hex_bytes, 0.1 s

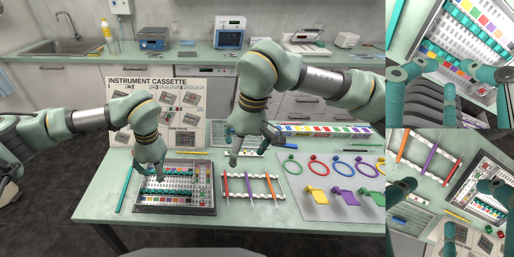R 132 366 335, 0 100 0, -100 0 2, 85, tips 0 -55 147, 42 24 147, -42 24 147. L -120 468 338, 0 100 0, 45 0 89, 36, tips 0 26 147, 23 -13 147, -23 -13 146. Base. Head 0 40. Camera 571, 0 65 76, 100 0 0

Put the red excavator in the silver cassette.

7EC81D86E80180380D80C80081F8007D67E280182A7E28018457FF7DB8017FF8DABF6800800800800800800800800800800800800800800
